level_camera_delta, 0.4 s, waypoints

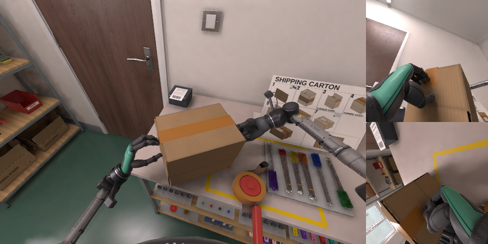R 189 454 388, -94 -8 -32, -18 94 30, 0, tips 22 44 80, 18 45 124, 6 44 74, -10 40 66, -22 38 60. L -92 454 300, 95 0 31, 13 91 -40, 36, tips 15 -21 124, 21 -72 125, 4 -72 125, -12 -73 122, -28 -74 109. Base. Head 0 45. Camera 1432, 0 72 69, 100 0 0

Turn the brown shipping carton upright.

R496480499500500500500t500500500i499504502m500500500r500500501l500500500 L503481503517501507501t500500500i500498501m499499500r500500500l500500500
